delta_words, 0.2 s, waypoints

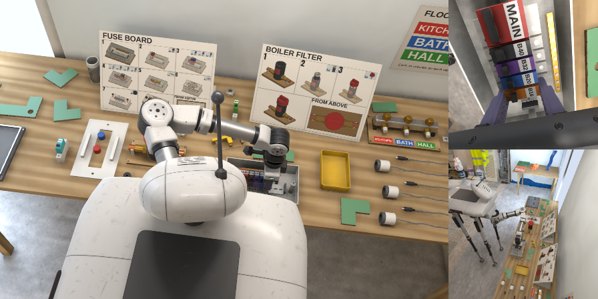R 212 1311 768, 0 100 0, 11 0 99, 44. Base. Camera 2237, 4 83 56, 100 -5 0

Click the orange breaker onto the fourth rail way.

R near 1 tipaway 0 open 18 B500500500
